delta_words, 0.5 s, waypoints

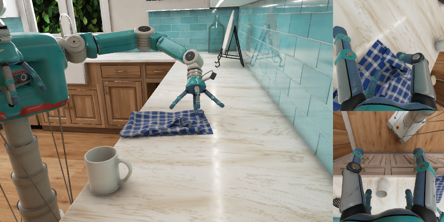R -402 168 601, 0 100 0, 81 0 58, 126, tips 0 -73 123, 72 0 123, 0 72 123, -72 0 123. L 104 327 859, 0 75 -66, 0 -66 -75, 50, tips 0 32 123, 96 0 109, 0 -32 123, -96 0 108. Camera 401, -1 36 93, 100 3 0

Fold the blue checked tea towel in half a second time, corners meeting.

R right 0 L right 7 down 9 away 20 tipaway 16 cw 3 tipright 1 close 22t500487498i500500500m500513498r501500501
